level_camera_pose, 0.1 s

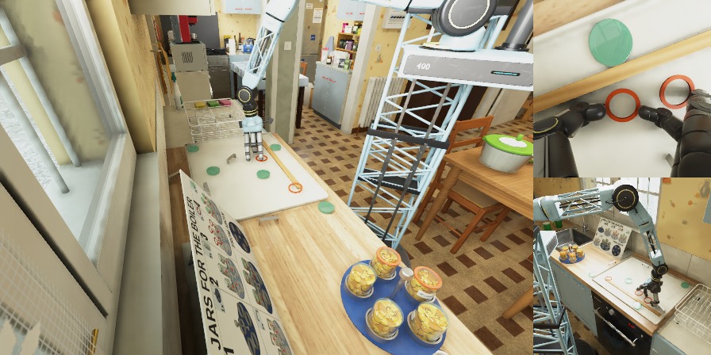R -39 579 1085, 15 99 -5, -4 -4 -100, 48, tips 0 -36 157, 30 114 166, 0 35 160, -30 119 162. Camera 589, 1 57 82, 100 -2 0
R490645521515599495496496400048t500500500i500500500m500500500r500500500

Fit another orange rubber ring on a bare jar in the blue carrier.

R490643521515599494496495400033t500503501i500495503m500494498r500492506
